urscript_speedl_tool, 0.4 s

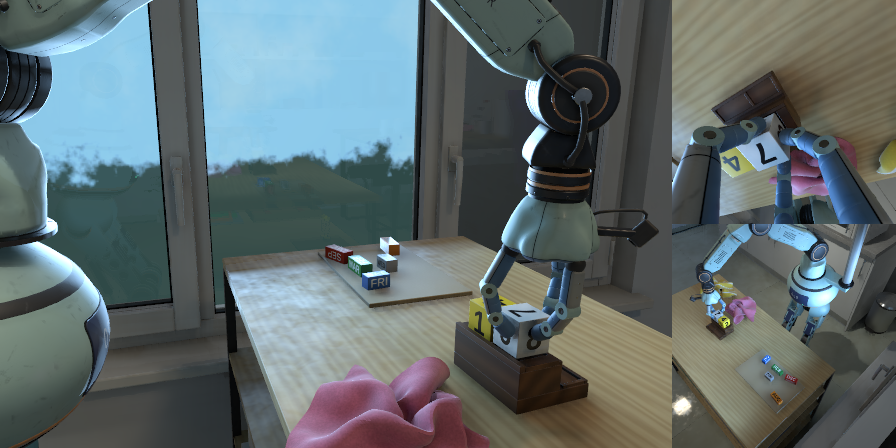R 220 259 567, -2 100 6, -63 3 -78, 27, tips 0 -31 146, 2 1 144, -27 16 146. Base. Camera 352, 0 24 97, 100 0 0

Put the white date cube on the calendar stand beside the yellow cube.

speedl(in_tool([0.002, 0.001, 0.008, 0.00, 0.00, 0.00]), a=5)
rq_move(233)
set_thumb([0.000, 0.000, 0.000])
set_index([0.000, 0.000, 0.000])
set_middle([0.000, 0.000, 0.000])
set_base([0.000, 0.000, 0.000])
